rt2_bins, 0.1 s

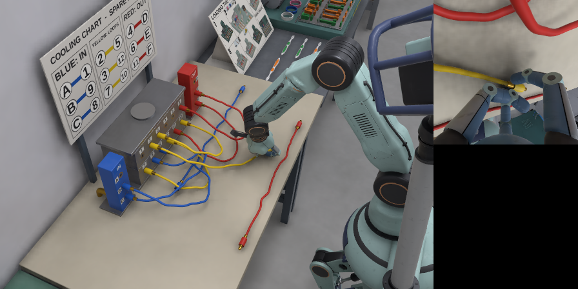R 396 -130 861, -2 -36 -93, -44 -83 33, 27, tips 0 29 102, 16 9 133, -16 9 132. Base. Camera 89 896 2014, 30 -63 -72, -91 -42 -1

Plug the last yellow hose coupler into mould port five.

0 128 128 128 128 128 128 211 128 128 128 124 126 129 131 126 129 128 128 128
